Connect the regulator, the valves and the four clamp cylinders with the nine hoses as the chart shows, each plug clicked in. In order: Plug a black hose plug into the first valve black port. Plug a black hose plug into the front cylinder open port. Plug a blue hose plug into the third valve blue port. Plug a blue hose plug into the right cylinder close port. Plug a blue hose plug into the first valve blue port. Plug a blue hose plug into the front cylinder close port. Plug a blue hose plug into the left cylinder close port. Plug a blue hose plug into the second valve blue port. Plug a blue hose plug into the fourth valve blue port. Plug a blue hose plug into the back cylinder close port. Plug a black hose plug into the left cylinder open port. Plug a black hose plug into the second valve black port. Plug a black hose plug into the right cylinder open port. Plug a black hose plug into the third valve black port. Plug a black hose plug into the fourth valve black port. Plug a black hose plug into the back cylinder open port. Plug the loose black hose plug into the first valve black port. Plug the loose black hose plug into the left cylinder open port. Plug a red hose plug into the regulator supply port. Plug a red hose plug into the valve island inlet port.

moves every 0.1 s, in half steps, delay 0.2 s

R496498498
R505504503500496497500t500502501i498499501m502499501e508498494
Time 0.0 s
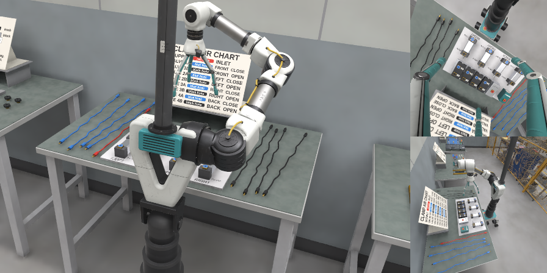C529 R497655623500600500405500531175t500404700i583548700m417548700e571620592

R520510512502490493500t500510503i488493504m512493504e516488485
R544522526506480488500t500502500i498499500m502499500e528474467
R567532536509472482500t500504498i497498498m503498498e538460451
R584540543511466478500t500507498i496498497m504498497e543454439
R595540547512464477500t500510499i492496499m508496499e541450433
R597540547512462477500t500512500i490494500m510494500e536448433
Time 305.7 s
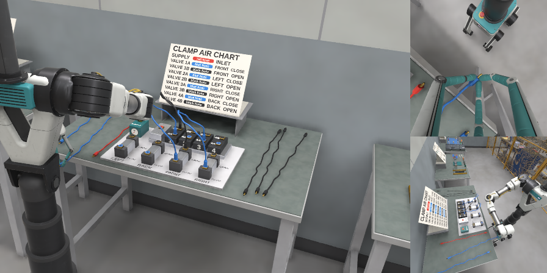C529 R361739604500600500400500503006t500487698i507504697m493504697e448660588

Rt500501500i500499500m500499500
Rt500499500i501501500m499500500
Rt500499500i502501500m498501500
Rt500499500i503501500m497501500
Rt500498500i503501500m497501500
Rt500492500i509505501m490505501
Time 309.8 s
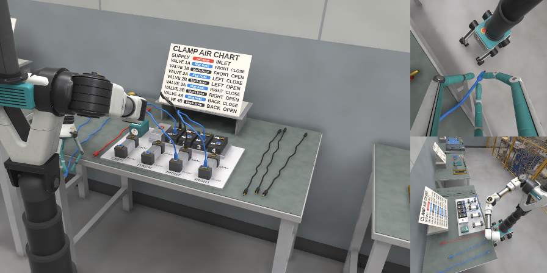C529 R366750612499596471402493481023t500482700i515509700m485509699e442663588

Rt500503501i498498501m502499501
Rt500502501i499499502m501500502
Rt500505500i496498500m503498500
Rt500505500i495498500m504498500
Rt500501500i495497500m500499500
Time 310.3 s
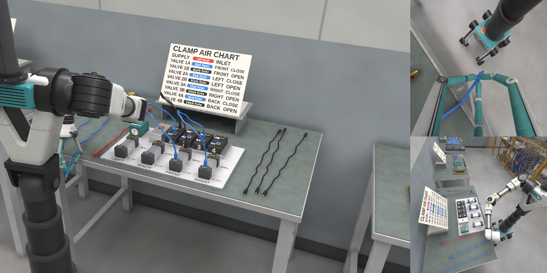C529 R366750612499596471402493481009t500488699i509505700m490506699e442663588

Rt500506498i493495497m508495497
Rt500509497i491494496m511493496
hold
hold
hold
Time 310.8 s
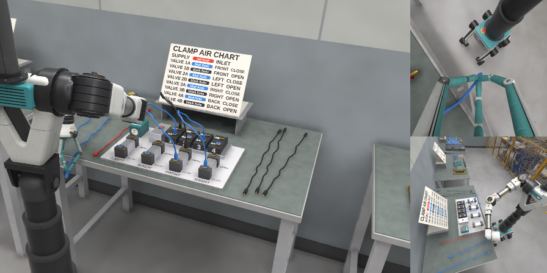C529 R366750612499596471402493481001t500492699i503502699m492505700e442663588

Rt500506498i495497498m508495497
Rt500501499i501501499m503498498
Rt500495500i508505501m497501500
Rt500493500i510506501m495503500
Rt500493500m494503500
Rt500497500m497502500
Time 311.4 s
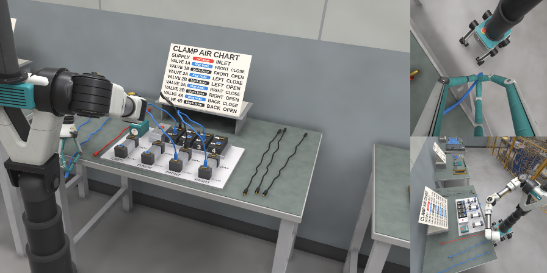C529 R366750612499596471402493481005t500490699i505503698m491505699e442663588

Rm499500500
Rt500501500
R497498500
R495496504
R497494505
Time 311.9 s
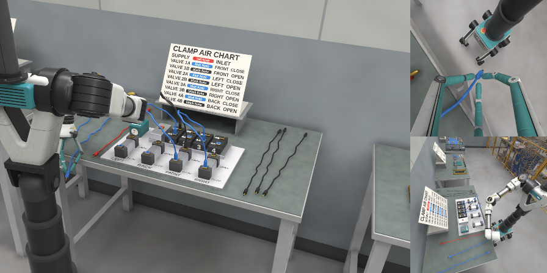C529 R366750612499596471402493481018t500484699i513508699m486508699e442663588

hold
hold
hold
Rt500504500i496498500m504498500
hold
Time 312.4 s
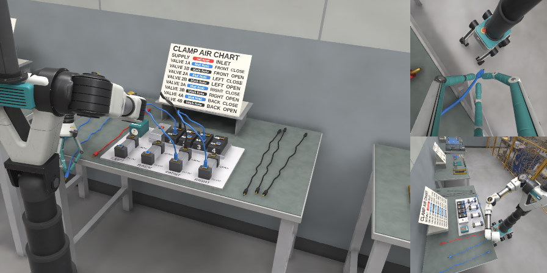C529 R366749612499596471402493481018t500485699i513508699m486508699e442663588

Rt500504500i496498500m504498500
Rt500504500i496497500m504498500
Rt500504500i496497500m504498500
Rt500505500i496497500m504497500
Rt500505500i500501500m505497500
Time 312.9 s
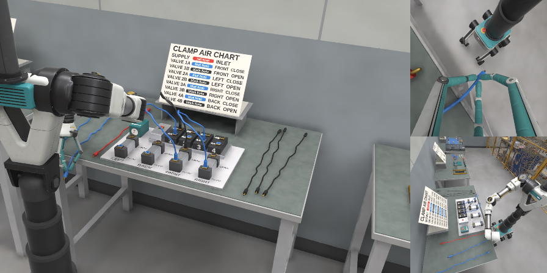C529 R366749612499596471402493481008t500490699i509505699m491505700e442663588

Rt500506500i501501500m506496500
Rt500507499m507495499
Rt500509499m503498499
Rt500510496i493496497m510493495
Rt500520491i480488491m524484488
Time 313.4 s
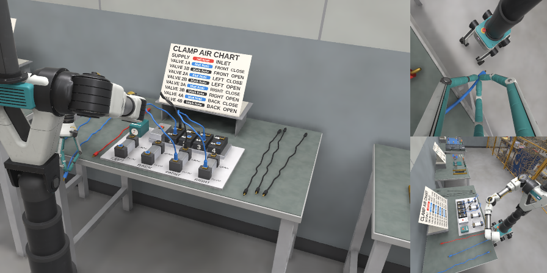C529 R366749612499596471402493481004t500492701i507504700m493505702e442663588

Rt500528486i470483484m535477480
Rt500523490i479488489m528481486
Rt500519492i484490492m523484489
Rt500517493i486491494m521485491
hold
